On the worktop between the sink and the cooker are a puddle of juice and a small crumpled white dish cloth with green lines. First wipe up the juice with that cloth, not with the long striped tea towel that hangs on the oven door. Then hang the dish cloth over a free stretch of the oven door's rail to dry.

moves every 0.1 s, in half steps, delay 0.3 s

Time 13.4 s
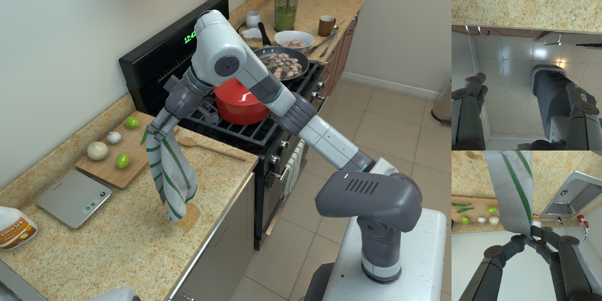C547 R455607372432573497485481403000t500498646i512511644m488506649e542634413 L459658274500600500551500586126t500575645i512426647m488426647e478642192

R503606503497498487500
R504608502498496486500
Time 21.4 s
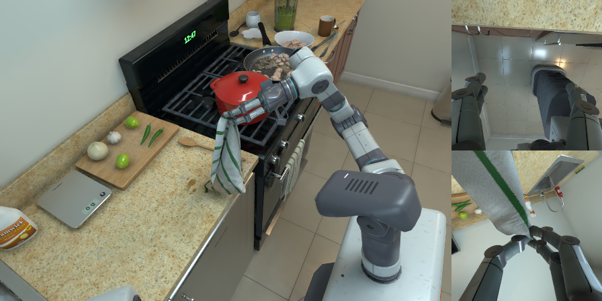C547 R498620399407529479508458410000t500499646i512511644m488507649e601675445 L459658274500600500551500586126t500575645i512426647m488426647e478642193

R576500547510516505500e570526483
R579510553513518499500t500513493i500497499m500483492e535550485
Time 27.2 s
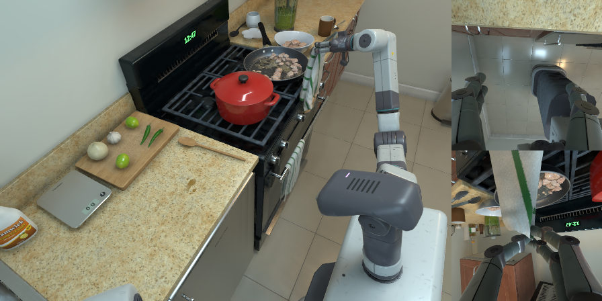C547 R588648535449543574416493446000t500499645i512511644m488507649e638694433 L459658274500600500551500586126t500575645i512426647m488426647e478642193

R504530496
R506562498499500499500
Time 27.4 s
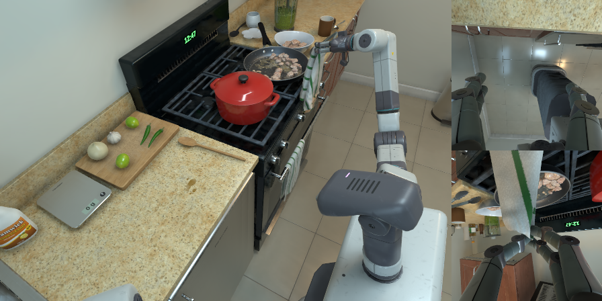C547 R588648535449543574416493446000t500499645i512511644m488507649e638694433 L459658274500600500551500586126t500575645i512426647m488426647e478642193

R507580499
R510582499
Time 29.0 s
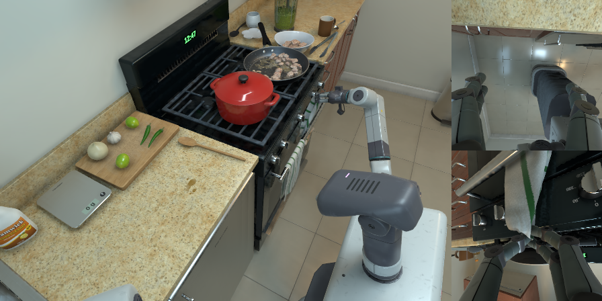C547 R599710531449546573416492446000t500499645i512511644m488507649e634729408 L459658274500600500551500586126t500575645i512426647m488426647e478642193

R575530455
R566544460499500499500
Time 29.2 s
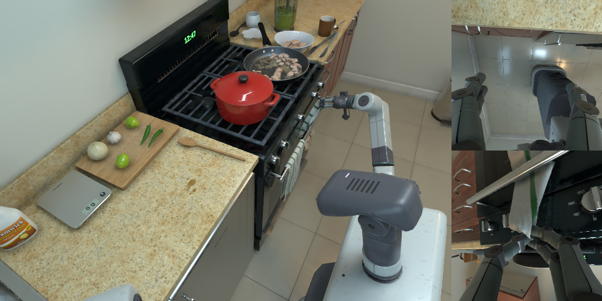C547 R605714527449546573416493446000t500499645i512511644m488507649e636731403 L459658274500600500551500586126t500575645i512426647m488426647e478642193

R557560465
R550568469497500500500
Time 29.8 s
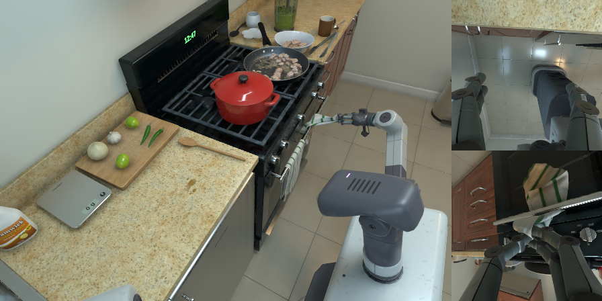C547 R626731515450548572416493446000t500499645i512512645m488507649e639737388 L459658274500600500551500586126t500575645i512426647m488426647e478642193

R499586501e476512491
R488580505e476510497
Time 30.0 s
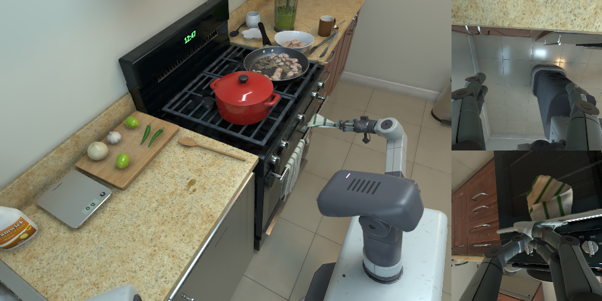C547 R629741513450548572416493446000t500499645i512512645m488507649e637739385 L459658274500600500551500586126t500575645i512426647m488426647e478642193

R477568513499500499500e476508506
R468564518e472506511
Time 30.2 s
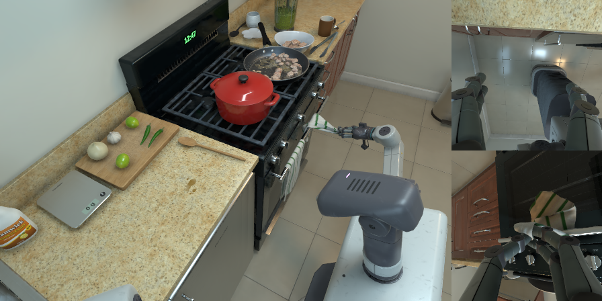C547 R629751513450548572416493446000t500499645i512512645m488507649e635741383 L459658274500600500551500586126t500575645i512426647m488426647e478642193

R465558520e471506515
R463558522499502499500e471504518
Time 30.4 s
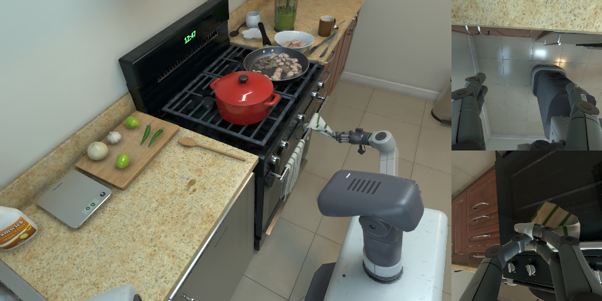C547 R627759514450548572416493446000t500499645i512512645m488507649e632742382 L459658274500600500551500586126t500575645i512426647m488426647e478642193

R460558522
R466550519
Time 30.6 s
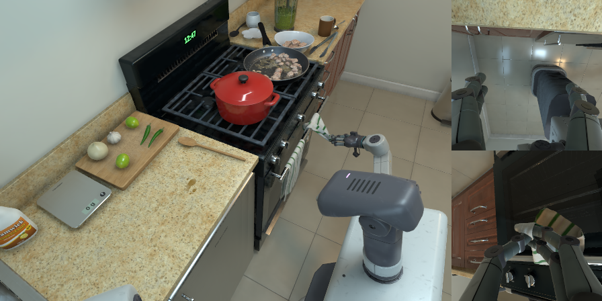C547 R623766516450549571416493446000t500499645i512512645m488507649e630743384 L459658274500600500551500586126t500575645i512426647m488426647e478642193

R478532511
hold
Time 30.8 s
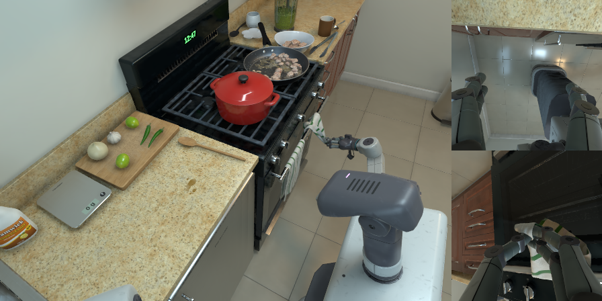C547 R619773519451550572416493447000t500499645i512512645m488507649e626743385 L459658274500600500551500586126t500575645i512426647m488426647e478642193

hold
hold
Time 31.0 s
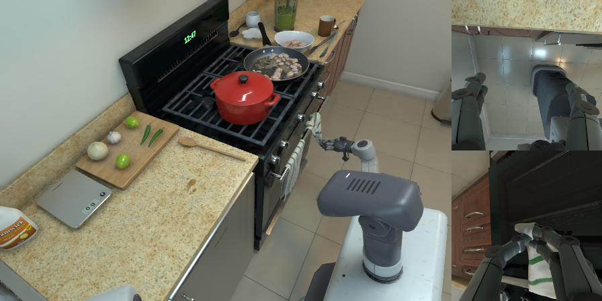C547 R616779521451550572416493447000t500499645i512512645m488507649e624743387 L459658274500600500551500586126t500575645i512426647m488426647e478642193

R501498499
hold
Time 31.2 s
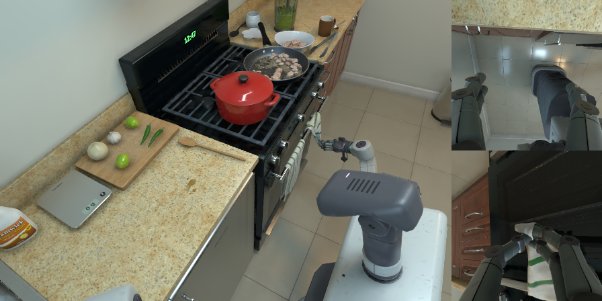C547 R615779521451550572416493447000t500499645i512512645m488507649e623743388 L459658274500600500551500586126t500575645i512426647m488426647e478642193

hold
hold
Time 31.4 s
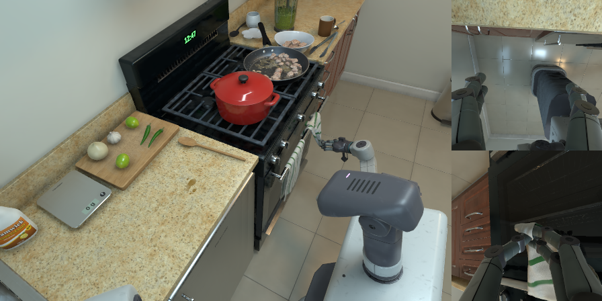C547 R615779521451550572415493447000t500499645i512512645m488507649e623743388 L459658274500600500551500586126t500575645i512426647m488426647e478642193

hold
hold
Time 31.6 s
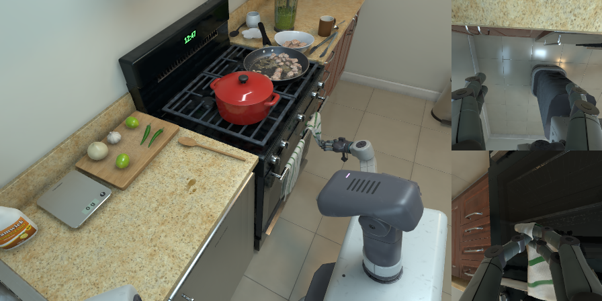C547 R615779521451550572415493447000t500499645i512512645m488507649e623743388 L459658274500600500551500586126t500575645i512426647m488426647e478642193

hold
hold
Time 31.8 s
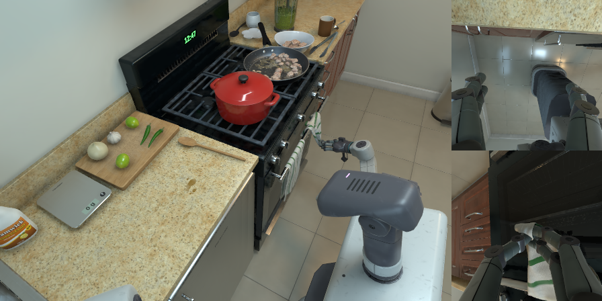C547 R615779521451550572415493447000t500499645i512512645m488507649e623743388 L459658274500600500551500586126t500575645i512426647m488426647e478642193

hold
hold
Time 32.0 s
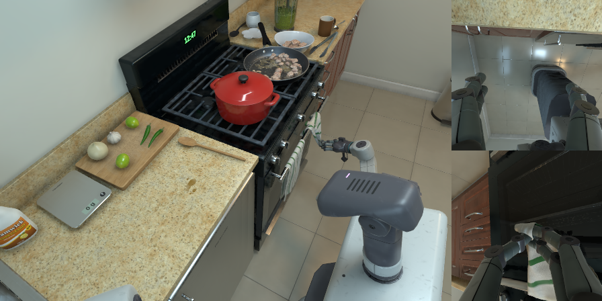C547 R615779521451550572415493447000t500499645i512512645m488507649e623743388 L459658274500600500551500586126t500575645i512426647m488426647e478642193

hold
hold
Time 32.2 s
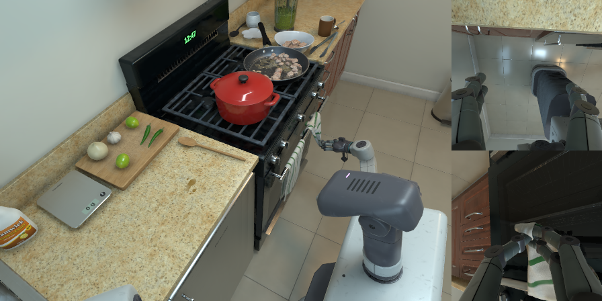C547 R615779521451550572415493447000t500499645i512512645m488507649e623743388 L459658274500600500551500586126t500575645i512426647m488426647e478642193

hold
hold
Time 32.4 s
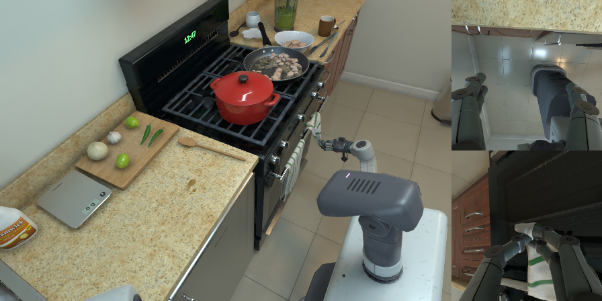C547 R615779521451550572415493447000t500499645i512512645m488507649e623743388 L459658274500600500551500586126t500575645i512426647m488426647e478642193

hold
hold
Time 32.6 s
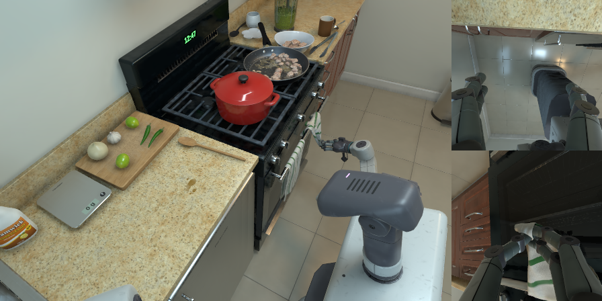C547 R615779521451550572415493447000t500499645i512512645m488507649e623743388 L459658274500600500551500586126t500575645i512426647m488426647e478642193

hold
Rt500510495i500498499m500485493
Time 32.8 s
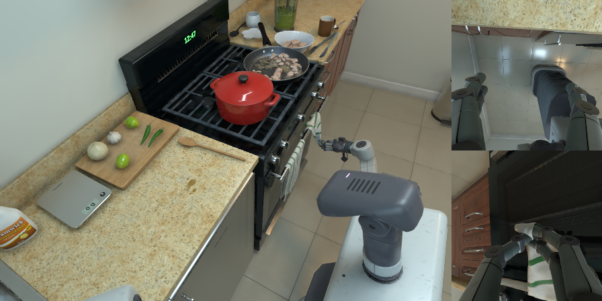C547 R615779521451550572415493447000t500499645i512512645m488507649e623743388 L459658274500600500551500586126t500575645i512426647m488426647e478642193

Rt500497498i500505500m500498496
Rt500480501i500515502m500516498
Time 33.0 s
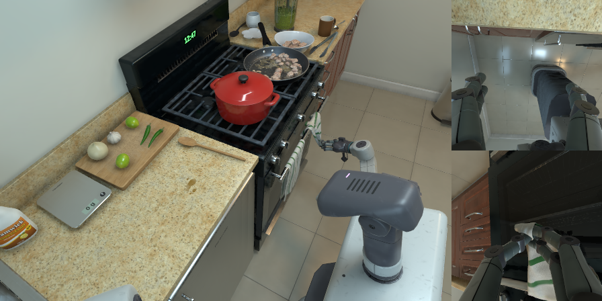C547 R615779521451550572415493447000t500499645i512512645m488507649e623743388 L459658274500600500551500586126t500575645i512426647m488426647e478642193

Rt500469501i500520502m500523498
Rt500471501m500522499
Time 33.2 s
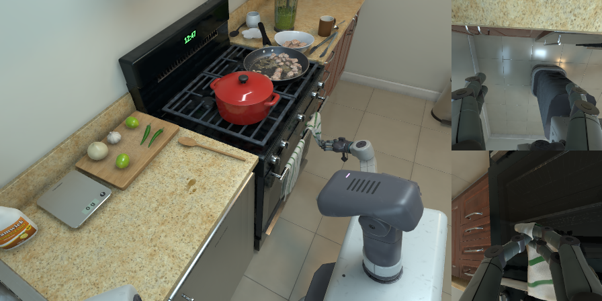C547 R615779521451550572415493447000t500499645i512512645m488507649e623743388 L459658274500600500551500586126t500575645i512426647m488426647e478642193

Rm500516499
Ri500504500m500508500
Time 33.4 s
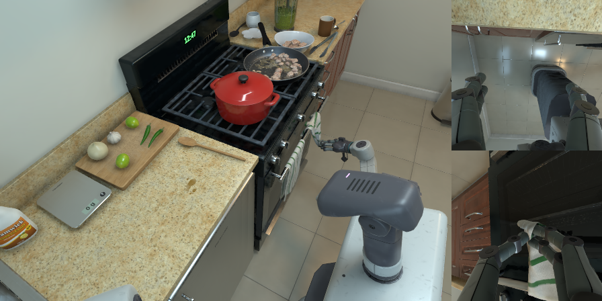C547 R615779521451550572415493447010t500489645i512520646m488513647e623743388 L459658274500600500551500586126t500575645i512426647m488426647e478642193

hold
hold
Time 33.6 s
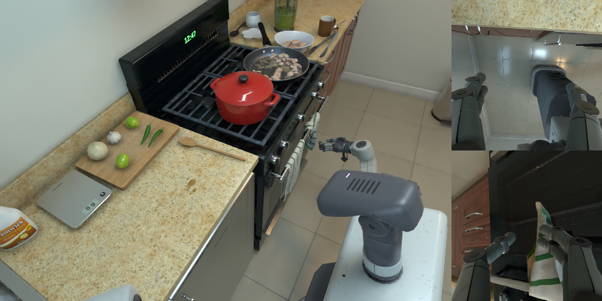C547 R615779521451550572415493447041t500470646i512530647m488527647e623743388 L459658274500600500551500586126t500575645i512426647m488426647e478642193

hold
R503496492t500496500i500504500m500504500
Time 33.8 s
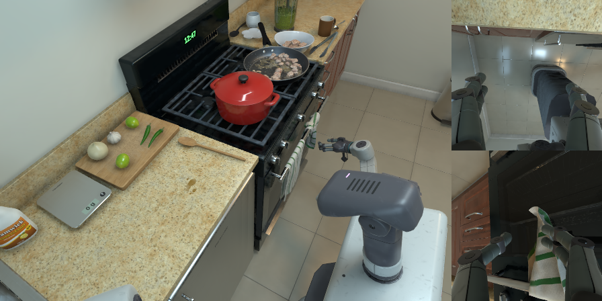C547 R615779521451550572415493447048t500466645i512532647m488532646e623743388 L459658274500600500551500586126t500575645i512426647m488426647e478642193

R516498473t500491500i500510500m500510500
R526498453t500486500i500515500m500515500
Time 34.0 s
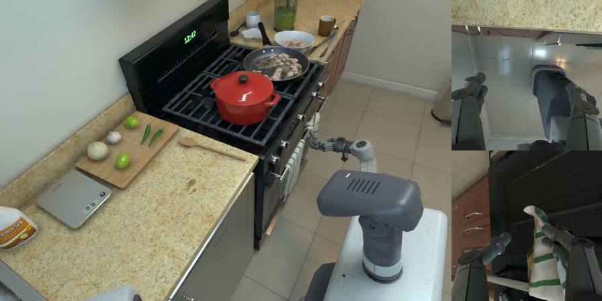C547 R615779521451550572415493447049t500466645i512533647m488533647e623743388 L459658274500600500551500586126t500575645i512426647m488426647e478642193

R530492444e507512454
R529486442t500493500e506510452
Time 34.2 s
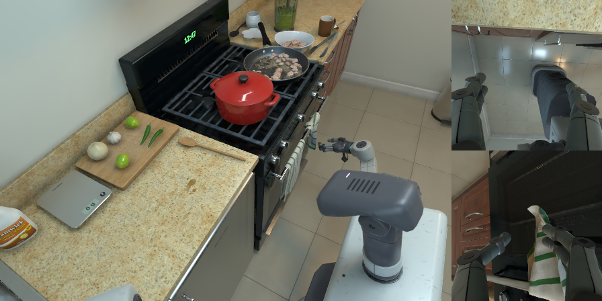C547 R616779520451550572415493447053t500464645i512534647m488534647e623744387 L459658274500600500551500586126t500575645i512426647m488426647e478642193

R526482439e510508448
R527474436e512506444
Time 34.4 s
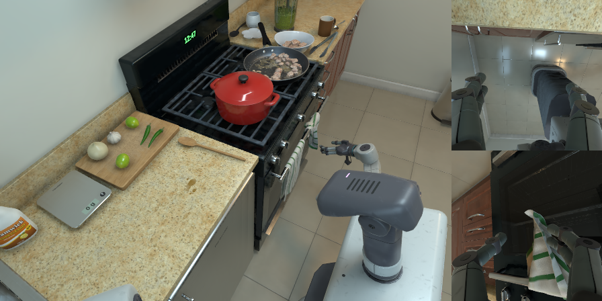C547 R620779513451550572415493447074t500454645i512545647m488545647e625745380 L459658274500600500551500586126t500575645i512426647m488426647e478642193

R528464429e512504438
R528458429e512502438
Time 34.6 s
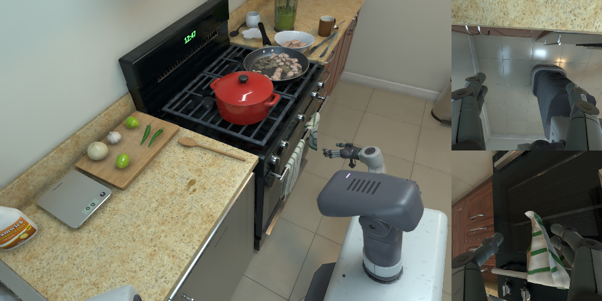C547 R623777506451550572415493447079t500452645i512548647m488548647e626746374 L459658274500600500551500586126t500575645i512426647m488426647e478642193

R524458428e511498440
R521462436e507496448
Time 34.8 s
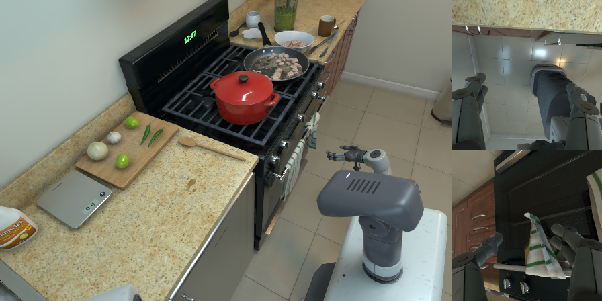C547 R625775501451550572415493447079t500451645i512548647m488548647e626746371 L459658274500600500551500586126t500575645i512426647m488426647e478642193

R514476464e505498472
hold
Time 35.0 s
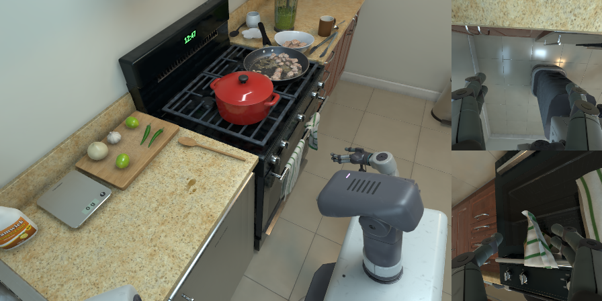C547 R628770493451550572415493447079t500451645i512548647m488548647e628747364 L459658274500600500551500586126t500575645i512426647m488426647e478642193

hold
hold
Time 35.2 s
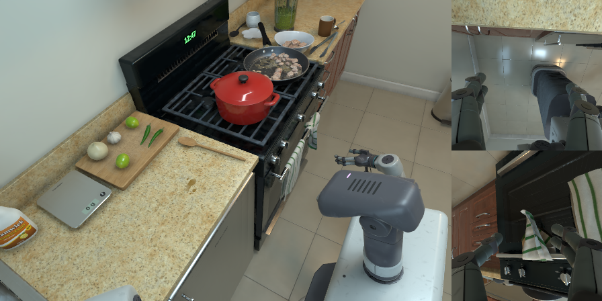C547 R630766487451550572415493447079t500451645i512548647m488548647e629746357 L459658274500600500551500586126t500575645i512426647m488426647e478642193

hold
hold
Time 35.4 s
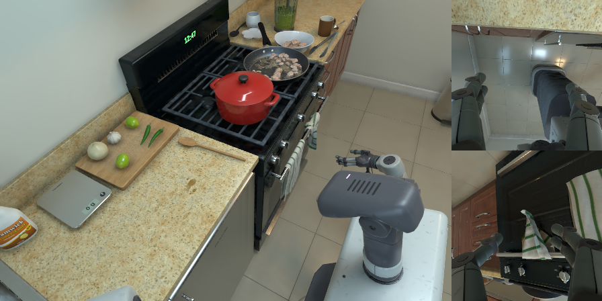C547 R630766486451550572415493447079t500451645i512548647m488548647e629746356 L459658274500600500551500586126t500575645i512426647m488426647e478642193

R503500500
hold
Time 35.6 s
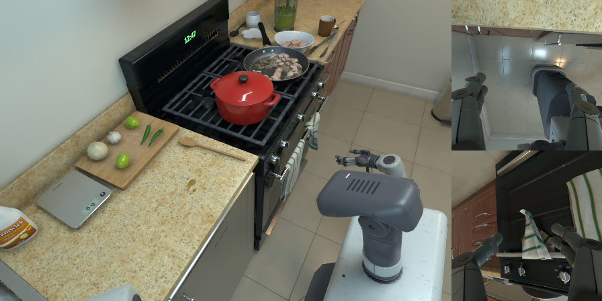C547 R630766486451550572415493447079t500451645i512548647m488548647e629746356 L459658274500600500551500586126t500575645i512426647m488426647e478642193

R501500501
hold
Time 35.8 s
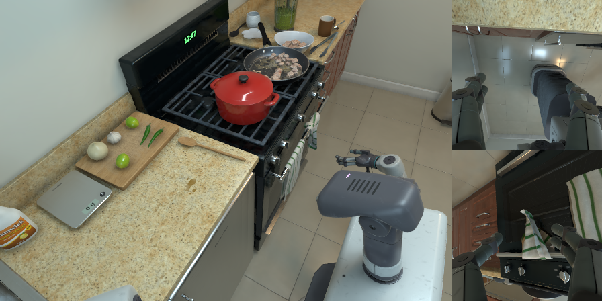C547 R630766486451550572416493447079t500451645i512548647m488548647e629746356 L459658274500600500551500586126t500575645i512426647m488426647e478642193

hold
hold
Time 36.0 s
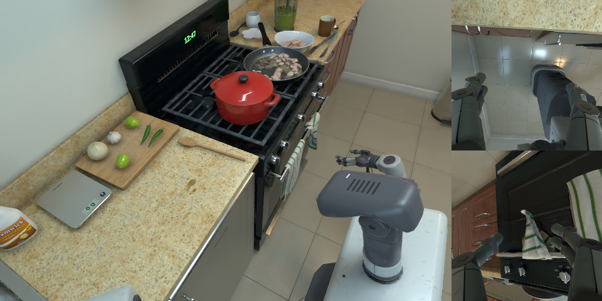C547 R630767487451550572415493447079t500451645i512548647m488548647e629746357 L459658274500600500551500586126t500575645i512426647m488426647e478642193

hold
hold
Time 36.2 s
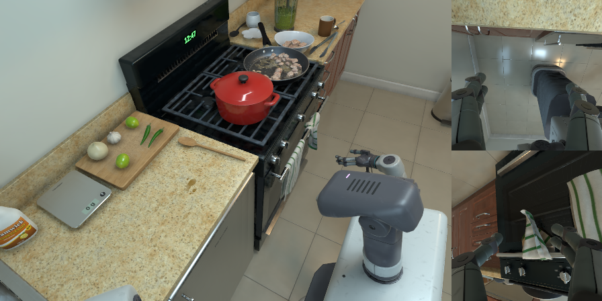C547 R630767487451550572415493447079t500451645i512548647m488548647e629746357 L459658274500600500551500586126t500575645i512426647m488426647e478642193

hold
hold
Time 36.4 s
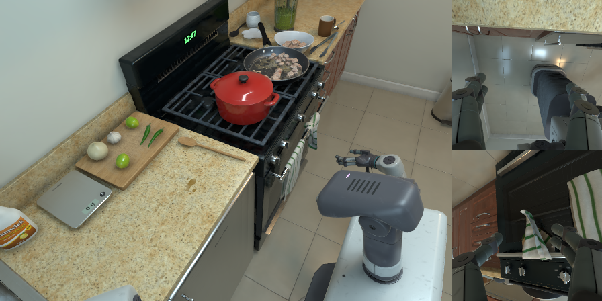C547 R630767487451550572415493447079t500451645i512548647m488548647e629746357 L459658274500600500551500586126t500575645i512426647m488426647e478642193

hold
hold
